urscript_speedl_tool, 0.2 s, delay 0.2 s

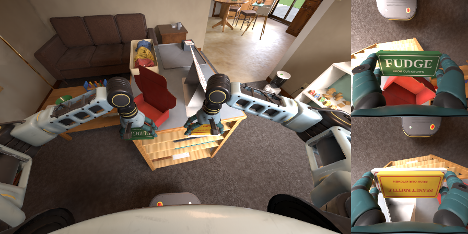R 122 441 268, 0 100 0, -100 0 -5, 112, tips 19 -76 125, 19 75 125, -19 75 126, -19 -76 125. L -156 442 254, 0 100 0, -100 0 -5, 112, tips 18 68 130, 19 -70 129, -19 -70 129, -19 67 130. Base. Head -3 53. Camera 1417, 0 80 61, 100 0 0

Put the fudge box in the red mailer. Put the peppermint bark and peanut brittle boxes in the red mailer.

speedl(in_tool([0.000, 0.000, 0.000, 0.00, 0.00, 0.00]), a=5) # right
rq_move(0) # right
set_thumb([0.000, 0.000, 0.000]) # right
set_index([0.000, 0.000, 0.000]) # right
set_middle([0.000, 0.000, 0.000]) # right
set_ring([0.000, 0.000, 0.000]) # right
speedl(in_tool([0.000, 0.000, 0.000, 0.00, 0.00, 0.00]), a=5) # left
rq_move(13) # left
set_thumb([0.000, 0.000, 0.000]) # left
set_index([0.000, 0.000, 0.000]) # left
set_middle([0.000, 0.000, 0.000]) # left
set_ring([0.000, 0.000, 0.000]) # left
set_base([-0.010, 0.156, -0.07])
set_head([0.00, 0.00])
